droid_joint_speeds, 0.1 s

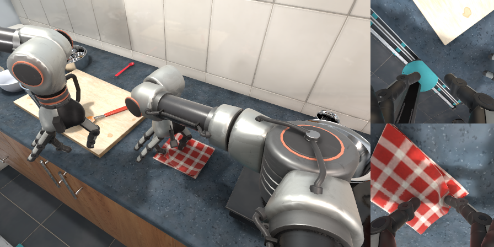R joints 84 -2 -99 79 84 -82 -53, 586 84 884, 3 -3 -100, -71 70 -4, 37, tips 0 -28 145, 23 103 129, 0 27 146, -23 103 129. L joints 102 58 -107 121 -88 81 17, 412 258 971, 0 0 -100, 71 -71 0, 37, tips 0 28 145, 23 -102 130, 0 -26 147, -23 -102 130. Torso joints 702. Camera 215 -164 1418, 63 35 -69, 49 -87 1

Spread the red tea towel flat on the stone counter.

[0.00, 0.00, 0.00, 0.00, 0.00, 0.00, 0.00, 0.78, 0.000, 0.000, 0.000, 0.000, 0.000, 0.000, 0.000, 0.000, 0.000, 0.000, 0.000, 0.000, 0.00, 0.00, 0.00, 0.00, 0.00, 0.00, 0.00, 0.71, 0.000, 0.000, 0.000, 0.000, 0.000, 0.000, 0.000, 0.000, 0.000, 0.000, 0.000, 0.000, 0.000]
